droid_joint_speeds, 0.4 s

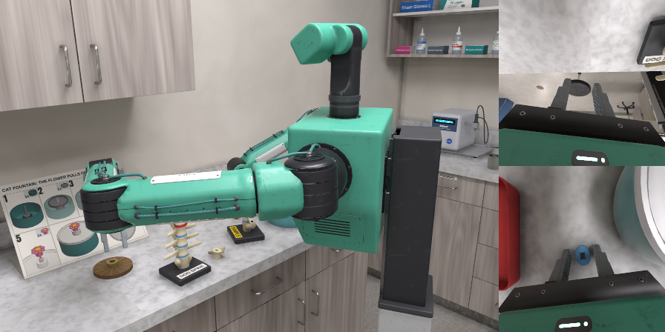R joints 82 66 -108 104 70 -84 -25, 495 -469 15, -12 -32 -94, -93 36 -1, 38. L joints 87 26 -93 77 92 -112 -172, 622 203 155, -34 31 -89, -67 -74 0, 38. Torso joints 759. Base. Camera -117 1036 679, 36 -89 -28, -93 -37 -3

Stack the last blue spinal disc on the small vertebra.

[0.00, 0.00, 0.00, 0.00, 0.01, 0.00, 0.00, 0.74, 0.00, 0.00, 0.00, 0.00, 0.00, 0.00, 0.00, 0.66, 0.000, 0.000, 0.000, 0.000]
